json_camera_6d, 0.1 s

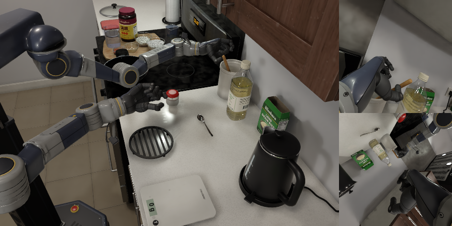R -8 -40 874, 97 -5 -23, 18 -47 86, 27, tips 16 18 106, 16 76 107, 6 44 74, -10 40 66, -21 39 59. L 252 -246 1214, 63 67 -39, -74 67 -6, 29, tips 16 -16 107, 16 -78 108, 7 -44 74, -10 -40 66, -22 -40 58. Camera 834, 0 -76 -64
{"right": {"position": [-0.008, -0.040, 0.874], "rotation": [0.156, 0.880, 0.448, 0.183, -0.472, 0.863], "gripper": 0.027, "thumb": [0.016, 0.018, 0.106], "index": [0.016, 0.076, 0.107], "middle": [0.006, 0.044, 0.074], "ring": [-0.010, 0.040, 0.066], "little": [-0.021, 0.039, 0.059]}, "left": {"position": [0.252, -0.246, 1.214], "rotation": [-0.217, -0.328, -0.919, -0.742, 0.668, -0.064], "gripper": 0.029, "thumb": [0.016, -0.016, 0.107], "index": [0.016, -0.078, 0.108], "middle": [0.007, -0.044, 0.074], "ring": [-0.010, -0.040, 0.066], "little": [-0.022, -0.040, 0.058]}}

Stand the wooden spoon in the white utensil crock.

{"right": {"position": [-0.008, -0.040, 0.874], "rotation": [0.156, 0.880, 0.448, 0.183, -0.472, 0.863], "gripper": 0.027, "thumb": [0.016, 0.017, 0.106], "index": [0.017, 0.076, 0.107], "middle": [0.006, 0.044, 0.074], "ring": [-0.010, 0.040, 0.066], "little": [-0.021, 0.039, 0.059]}, "left": {"position": [0.237, -0.264, 1.220], "rotation": [-0.217, -0.328, -0.920, -0.742, 0.668, -0.063], "gripper": 0.029, "thumb": [0.015, -0.017, 0.107], "index": [0.017, -0.078, 0.108], "middle": [0.007, -0.044, 0.074], "ring": [-0.010, -0.040, 0.066], "little": [-0.021, -0.040, 0.059]}}
